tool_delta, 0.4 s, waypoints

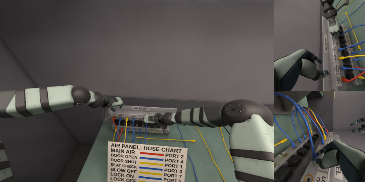R 74 562 418, -4 83 56, -99 -8 6, 1, tips 15 29 104, 13 48 105, 6 38 52, -9 36 47. L -119 415 399, -15 94 30, -78 7 -62, 16, tips 13 -19 105, 13 -59 105, 6 -37 62, -8 -34 56. Base. Camera 1598, 0 58 82, 100 0 0

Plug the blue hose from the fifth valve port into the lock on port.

R493498504500499500499t499530485i506469482m500500500r500500500 L500500501500500500501t500499499i500500500m500500499r500501500 B500500500
